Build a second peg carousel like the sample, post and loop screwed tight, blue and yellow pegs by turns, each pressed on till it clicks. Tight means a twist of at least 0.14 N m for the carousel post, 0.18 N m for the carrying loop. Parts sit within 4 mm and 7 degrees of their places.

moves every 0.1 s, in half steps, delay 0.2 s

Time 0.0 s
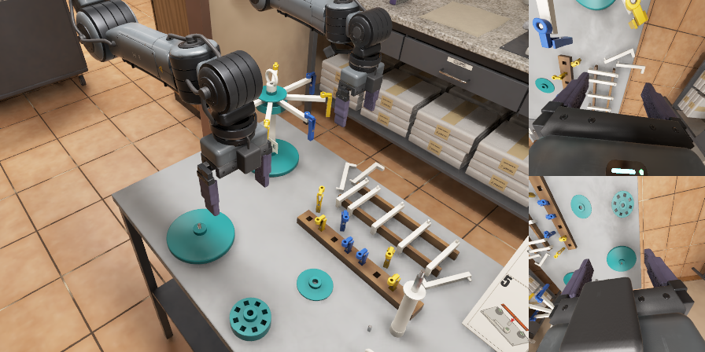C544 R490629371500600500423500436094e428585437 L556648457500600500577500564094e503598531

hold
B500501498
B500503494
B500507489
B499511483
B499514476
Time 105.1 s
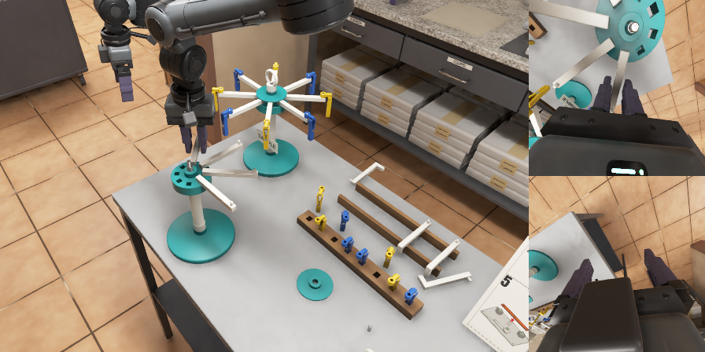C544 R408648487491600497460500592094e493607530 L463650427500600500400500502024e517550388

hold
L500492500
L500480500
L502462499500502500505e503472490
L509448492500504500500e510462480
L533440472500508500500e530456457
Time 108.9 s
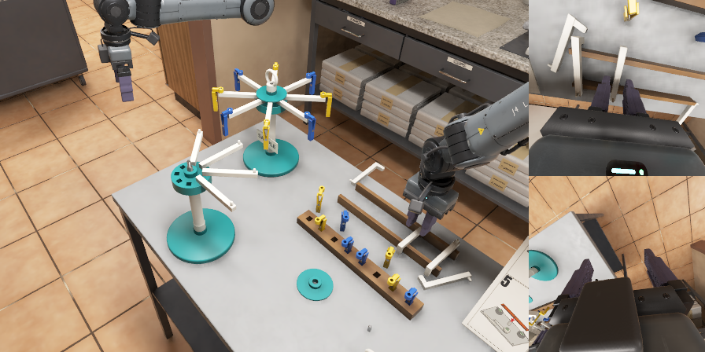C544 R408648487491600497460500592094e493607530 L588687401500600500436500577026e608554359

L499530502
L500532500500500500500
L502526499
L500516500
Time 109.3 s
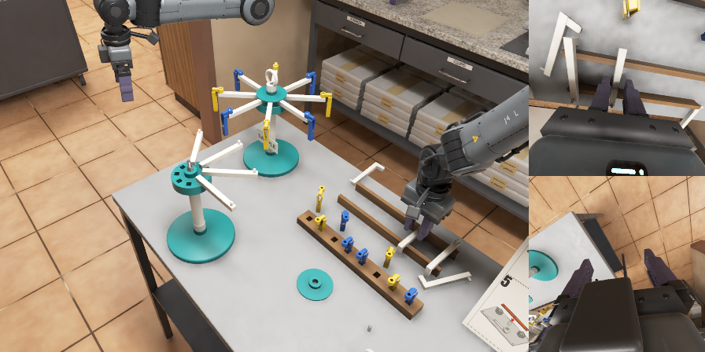C544 R408648487491600497460500592094e493607530 L588692402500600500437500577026e606558359

L500508500
hold
hold
L500500500500500500474
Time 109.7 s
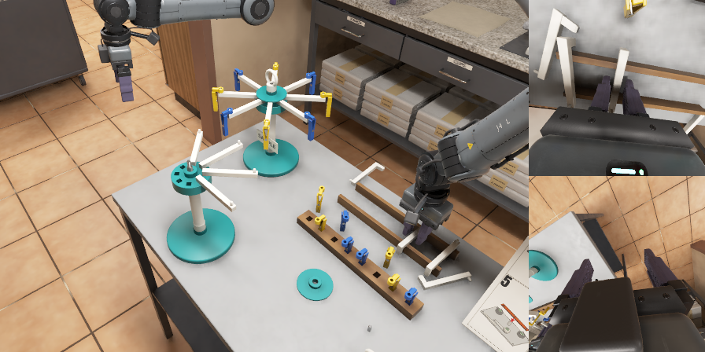C544 R408648487491600497460500592094e493607530 L588695402500600500436500577026e603561359

hold
hold
hold
hold
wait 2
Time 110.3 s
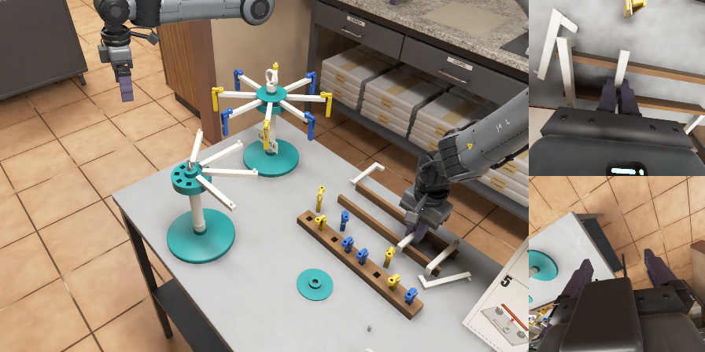C544 R408648487491600497460500592094e493607530 L588695402500600500436500577011e603561359

hold
L500492500
L500480500
L501462498
L496444501500496500500
L479422502500486500500
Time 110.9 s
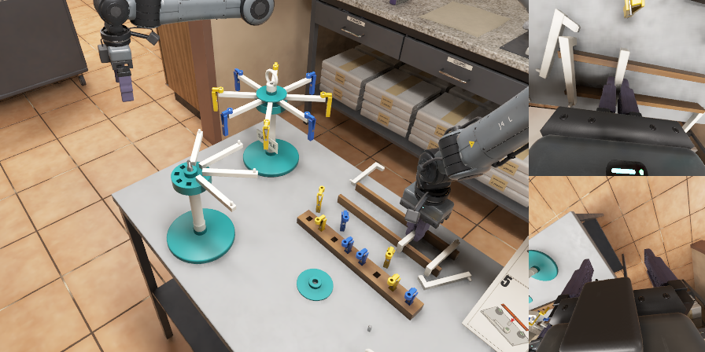C544 R408648487491600497460500592094e493607530 L588692402500600500436500577011e606558359

L457408506500478500500
L433408509500474500500
L414416514500470500500
L403424517501466498500
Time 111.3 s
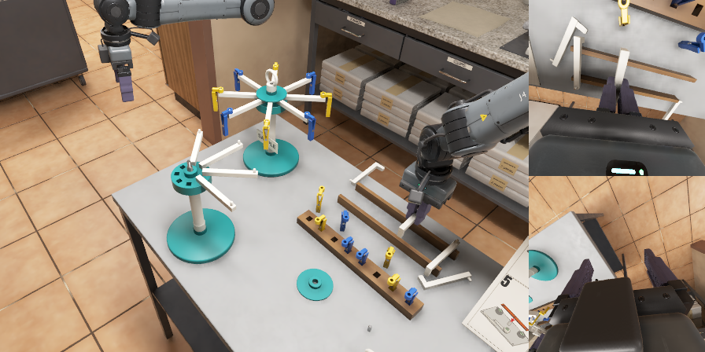C544 R408648487491600496460500592094e493607530 L582674402500600500428500569011e613546359

L397432517501464498500
L393438516501464498500
L391442515500462500500e395526487
L387446516498460499500
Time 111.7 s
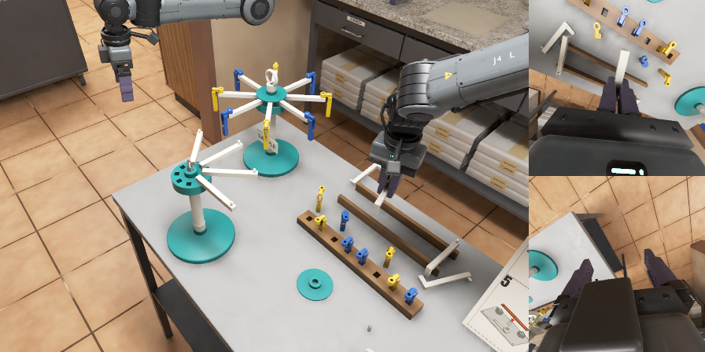C544 R408648487491600497460500592094e493607530 L563660405499600501414499551011e606548357

L385448515499460498500
L383454519501460498500e379504505
L383456519500460500500e376476510
L382458519500460500500e373452518
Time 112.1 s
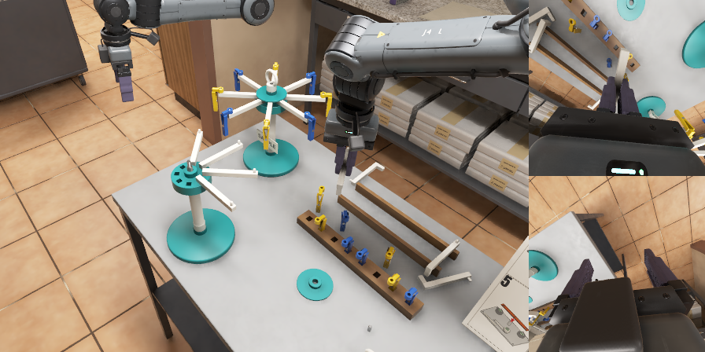C544 R408648487491600497460500592094e493606530 L536646409500600501402500521011e576553355

L382462519500460500500e377434528
L382466519500460500500e387432537
Re500500500 L380468516500460500500e404450542
L380472518500460500500e415478545
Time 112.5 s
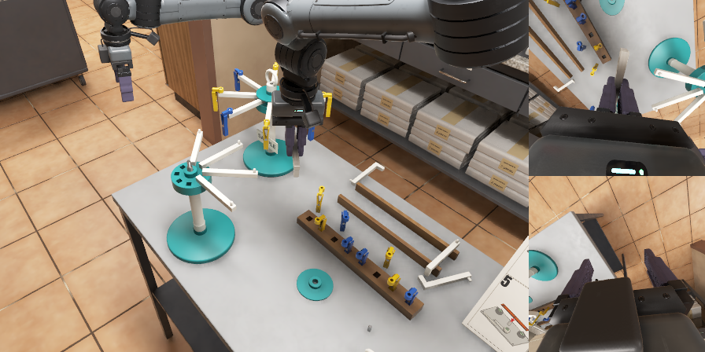C544 R408648487491600497460500592094e493606530 L510637413500600500400500490011e549540361

L379476520500462500500e417480552
L379482520499464502500e420472557
L375486519499464502500e422480564
L377498519500466500500
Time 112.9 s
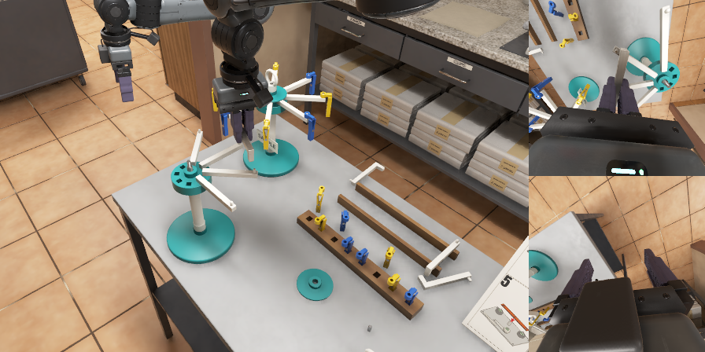C544 R408648487491600497460500592094e493606530 L483631417500600500408500461011e530534372

L382510519499468502500
L399534515499472502500
L421552512499478502500
L456550508499486502500
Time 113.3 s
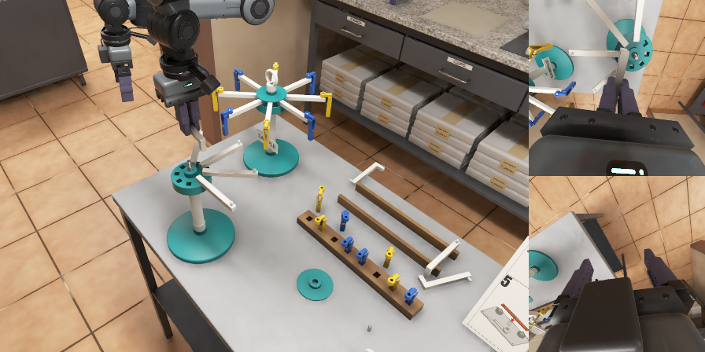C544 R408648487491600497460500592094e493606530 L457632421500600500421500439011e515537389

L485540502499492502500
L499528498
L501516496
L501508498
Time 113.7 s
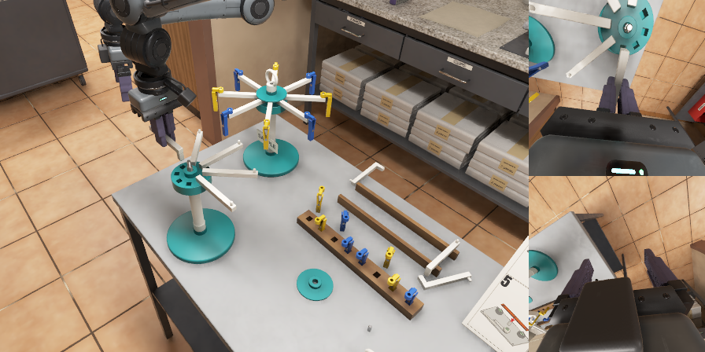C544 R408648487491600497460500592094e493606530 L448642422499600500427499431011e511543396

hold
hold
L500500500
hold
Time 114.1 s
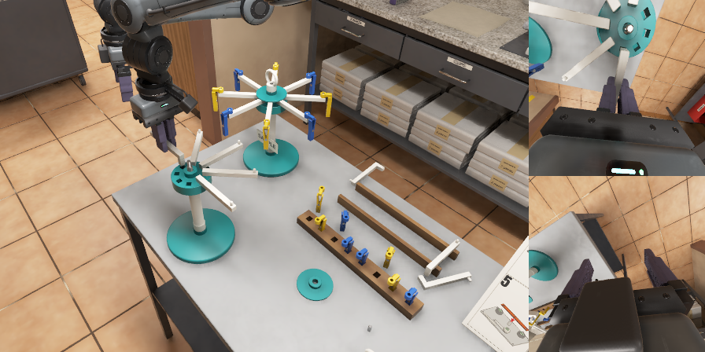C544 R408648487491600497460500592094e493606530 L448643422499600500427499432011e511544396

hold
L500502500
L500506500
L500510500501498498500
L500510500
L500510500
L500510500
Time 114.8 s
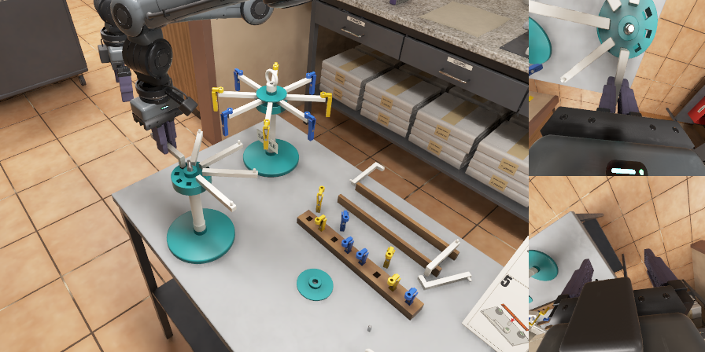C544 R408648487491600497460500592094e493606530 L448645422500600500428500431011e511545396

L500510500
L500510500
L500510500
L500510500
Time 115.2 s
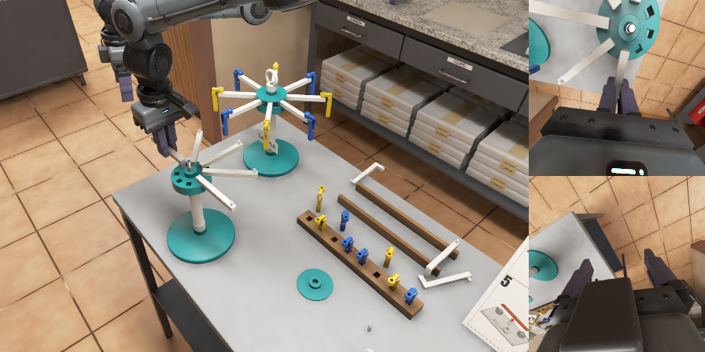C544 R408648487491600497460500592094e493606530 L448647422500600500428500431011e510546397

L500510500
L500510500
L500508500
hold
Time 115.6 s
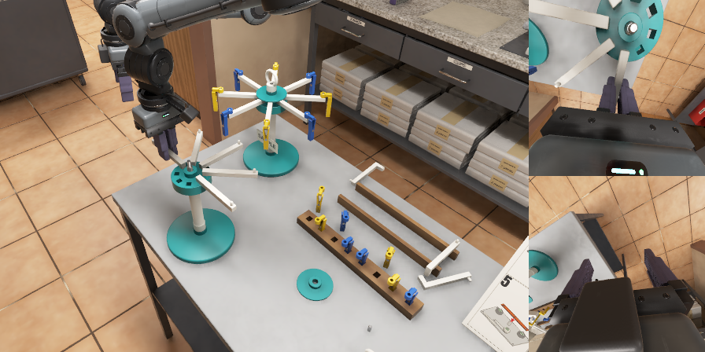C544 R408648487491600497460500592094e493606530 L448649422500600500428500431011e510548398

hold
L500500500500500500514
L500500500500500500513
hold
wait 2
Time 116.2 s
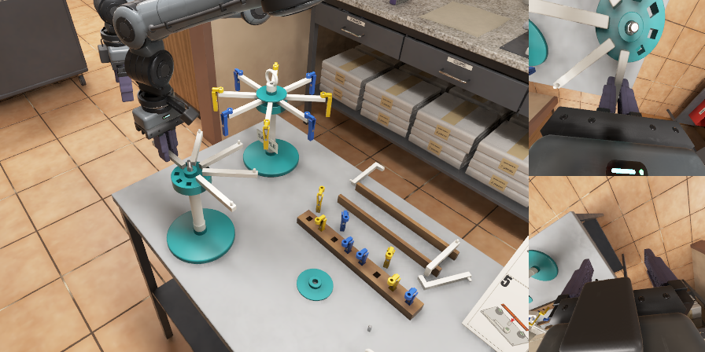C544 R408648487491600497460500592094e493606530 L448650422500600500428500431015e510548398

hold
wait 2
L500492500
L502482499500500500505
L507466498
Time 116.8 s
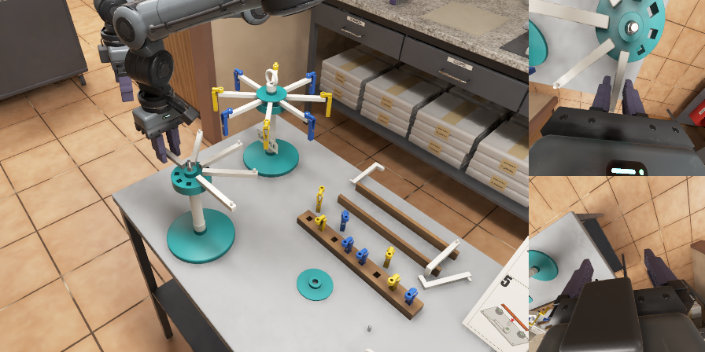C544 R408648487491600497460500592094e493606530 L448649422500600500428500431024e510548398

L520456496500496500500e513464471
L552456488501490498500e531468445
L585462480501486496505e550478423
L608472474501484496497e560468418
